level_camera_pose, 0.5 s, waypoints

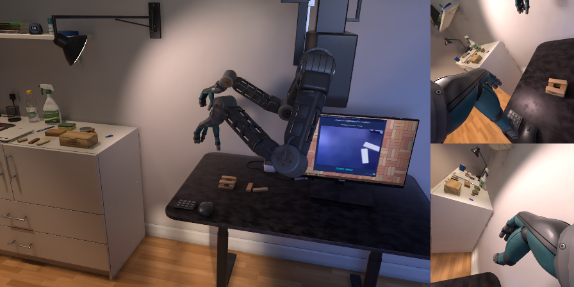R -47 482 1872, -21 98 5, -70 -18 69, 40, tips 15 19 124, 21 75 126, 4 74 125, -13 75 121. L -17 521 1382, 0 100 0, 66 1 -75, 96, tips 15 12 123, 21 -106 124, 4 -106 125, -13 -107 122. Base. Camera 820, 1 35 94, 100 -2 0
R488621718479598505430482569040t500500500i500500500m500500500r500500500 L496630595500600500566501425096t500500500i500500500m500500500r500500500 B500500500

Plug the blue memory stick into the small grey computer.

R488620718479598505430482569040t500501500i500499500 L496630596 B661498500
